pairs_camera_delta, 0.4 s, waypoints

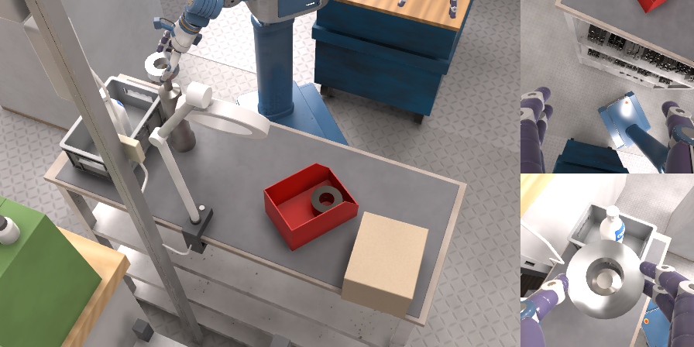R -257 -297 1580, -53 49 69, -7 -84 54, 80, tips 0 -52 146, 12 46 147, -12 44 146. L 477 -474 1677, -16 78 60, -98 -19 -1, 126, tips 0 75 145, 12 -74 147, -12 -74 147. Camera 2531, -5 -54 -84

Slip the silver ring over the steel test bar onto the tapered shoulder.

R: position x=+5 y=+28 z=+43 rotation rx=+0.0 ry=-0.1 rz=+0.1 grip=-15 thumb thumb_x=+0 thumb_y=+33 thumb_z=-5 index index_x=+0 index_y=-27 index_z=-4 middle middle_x=+0 middle_y=-27 middle_z=-5 | L: position x=+1 y=-1 z=+1 rotation rx=-0.1 ry=+0.0 rz=+0.0
